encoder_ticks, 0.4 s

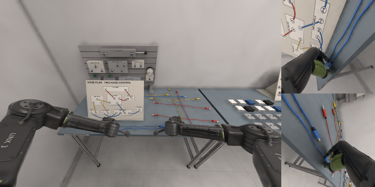R joints 66 41 -98 108 19 -93 65, 481 -253 864, 1 -58 -82, 100 1 0, 10, tips 15 29 124, 15 64 126, 6 43 74, -10 41 66, -22 39 60. L joints 87 33 -125 109 32 -87 84, 476 238 864, 1 57 -82, -100 1 -1, 10, tips 15 -29 125, 15 -65 126, 6 -43 74, -10 -40 66, -21 -39 60. Torso joints 466. Base. Head 0 37. Camera 110 0 1448, 80 0 -61, 0 -100 0
2804,2518,935,3282,2261,985,2785,10,15,29,124,15,64,126,6,43,74,-10,41,66,-22,39,60,3040,2419,625,3289,2411,1058,3002,10,15,-29,125,15,-65,126,6,-43,74,-10,-40,66,-21,-39,60,466,0,0,2048,2048,2471

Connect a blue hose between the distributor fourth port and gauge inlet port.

2803,2519,934,3281,2261,987,2785,1,15,35,124,16,58,126,6,43,74,-10,41,66,-21,39,60,3039,2419,625,3287,2410,1060,3002,1,14,-35,125,15,-59,126,6,-43,74,-10,-40,67,-21,-39,60,466,0,0,2048,2048,2471
